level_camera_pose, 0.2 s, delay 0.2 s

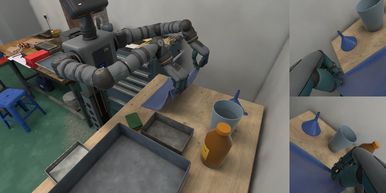R 127 464 580, 0 100 0, 82 0 -58, 0, tips 16 38 125, 23 53 126, 4 52 126, -12 47 122, -28 49 109. L 265 465 769, 0 100 0, -82 0 58, 2, tips 14 -34 125, 21 -50 125, 3 -51 125, -12 -47 122, -27 -48 109. Camera 628, -4 65 75, 100 6 0
R532616395500600500582500442000t500500500i500500500m500500500r500500500l500500500 L566616442500600500418500558002t500500500i500500500m500500500r500500500l500500500

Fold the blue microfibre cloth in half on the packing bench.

R531617395500600500582500442000t501520492i498488496m500494497l501500500 L566617442500600500418500558000t502477492i499510496m501505498
